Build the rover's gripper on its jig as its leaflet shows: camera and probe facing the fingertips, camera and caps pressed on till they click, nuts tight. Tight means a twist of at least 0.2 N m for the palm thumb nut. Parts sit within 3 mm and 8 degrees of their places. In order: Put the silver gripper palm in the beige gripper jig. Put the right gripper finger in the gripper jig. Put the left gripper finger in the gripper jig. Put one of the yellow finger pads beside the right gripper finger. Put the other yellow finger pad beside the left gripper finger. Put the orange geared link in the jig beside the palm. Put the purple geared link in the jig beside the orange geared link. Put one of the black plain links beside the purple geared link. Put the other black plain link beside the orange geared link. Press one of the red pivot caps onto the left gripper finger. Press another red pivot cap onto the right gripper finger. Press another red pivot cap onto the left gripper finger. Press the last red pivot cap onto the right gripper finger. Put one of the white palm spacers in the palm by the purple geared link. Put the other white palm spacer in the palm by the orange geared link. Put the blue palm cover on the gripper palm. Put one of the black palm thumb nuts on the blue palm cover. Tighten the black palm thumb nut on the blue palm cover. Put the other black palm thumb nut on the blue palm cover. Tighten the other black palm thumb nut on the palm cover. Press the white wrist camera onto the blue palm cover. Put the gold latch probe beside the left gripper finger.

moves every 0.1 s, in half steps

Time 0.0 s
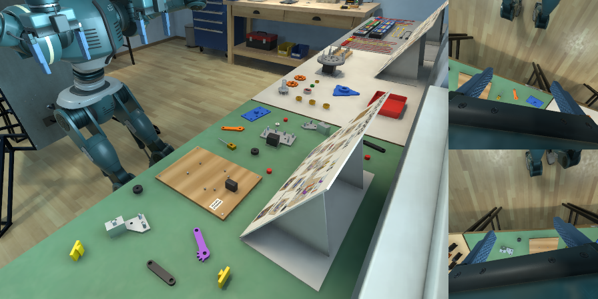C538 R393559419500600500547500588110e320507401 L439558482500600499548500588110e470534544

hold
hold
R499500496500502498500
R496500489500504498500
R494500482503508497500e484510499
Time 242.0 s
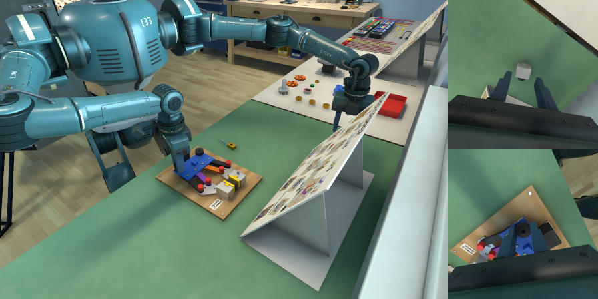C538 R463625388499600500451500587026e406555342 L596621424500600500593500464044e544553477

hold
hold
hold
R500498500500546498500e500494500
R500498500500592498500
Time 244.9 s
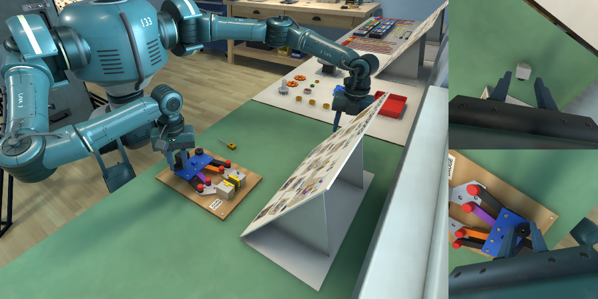C538 R463625388500600500400500499026e401577345 L596621424500600500593500464044e544554477

R500500500500612500500
R500500500500606500514
R500500500500566500507
R500500500500524498500
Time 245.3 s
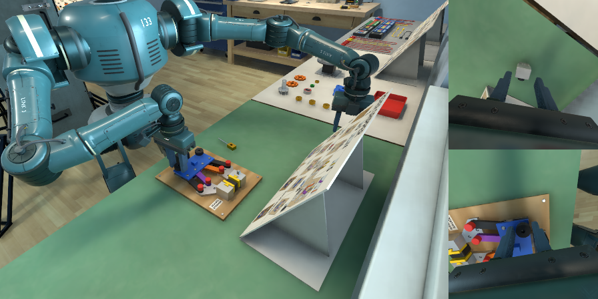C538 R463625388499600500417500556033e401582347 L596621424500600500593500464044e544554477

hold
R500500500500492500500
R500500500500454500500
R500500500500412500500
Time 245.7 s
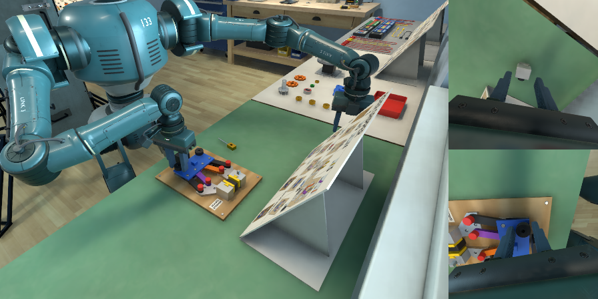C538 R463625388500600500407500537033e401581347 L596621424500600500593500464044e544554477

R500500500500392500500
R500500500500388500500
R500500500500386500500
R500500502500386500500
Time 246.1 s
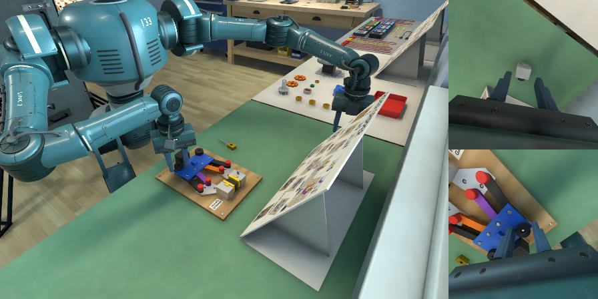C538 R463625388500600500410500456033e401576345 L596621424500600500593500464044e544554477

R500498500500388500500
R500498500498388500500
R500500500500388500500
R500500500500386500500e504470493
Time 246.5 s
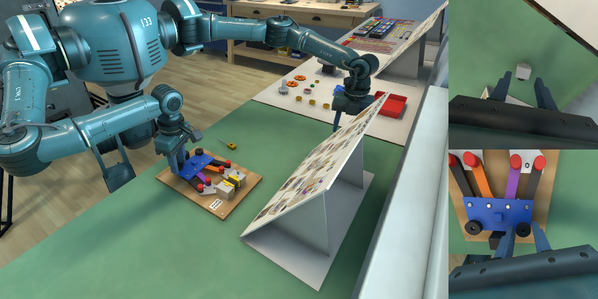C538 R463625388499600500472500404033e402571344 L596621424500600500593500464044e544554477

R500500500500386500500
R500500500500388500500
R500500502500388500500
R500500500500388500500
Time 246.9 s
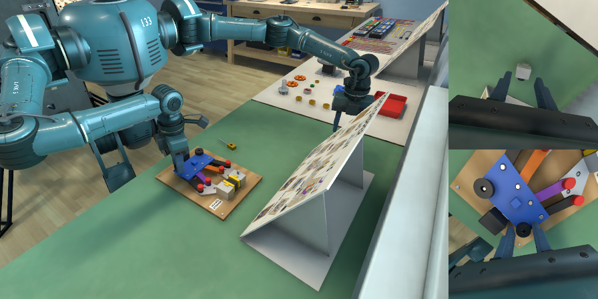C538 R463625388500600500553500415033e403566343 L596621424500600500593500464044e544554477

R500500500500388500500
R500500500500388500500
R500500500500386500500
R500500500500386500500
